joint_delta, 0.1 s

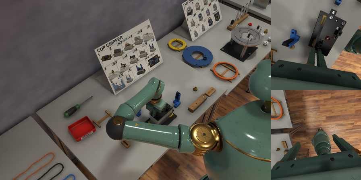R joints 141 84 -111 131 -119 130 -129, 330 -360 233, -1 0 -100, -77 -64 0, 110. L joints 109 72 -107 126 -122 99 -28, 387 317 99, 0 0 -100, -79 -62 0, 8. Torso joints 303. Base. Camera -325 598 1184, 63 -17 -76, -26 -97 0

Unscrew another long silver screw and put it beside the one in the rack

L469504535501489513759492 B500500500
